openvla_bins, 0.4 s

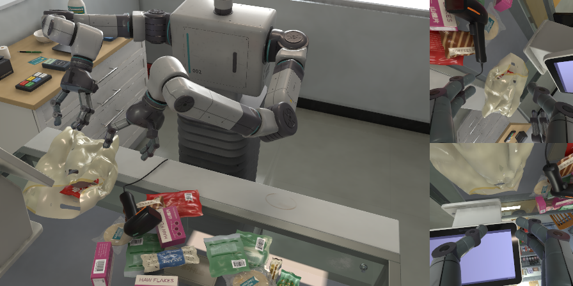R -402 -57 1035, -21 98 -7, 94 18 -30, 45, tips 0 -31 145, 12 31 146, -12 30 146. L -228 13 980, -53 71 47, -81 -25 -54, 85, tips 0 51 146, 12 -50 147, -12 -50 147. Camera 1785, 3 -79 -61

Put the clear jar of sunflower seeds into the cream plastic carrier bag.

done
